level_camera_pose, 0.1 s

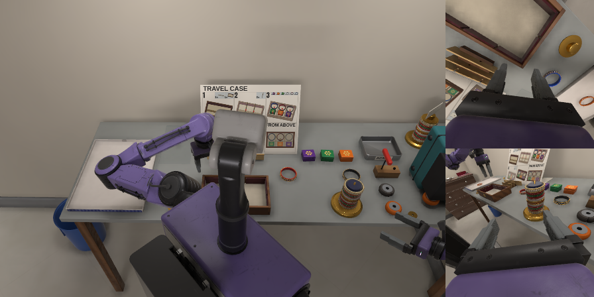R 529 981 602, -69 21 69, 71 0 71, 94. L -85 978 873, 0 100 0, -94 0 -34, 52. Base. Camera 1858, -2 71 70, 100 2 0
R632745400431521569571500571094 L479744468500600500406500466052 B500500500

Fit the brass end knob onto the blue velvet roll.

B447500498
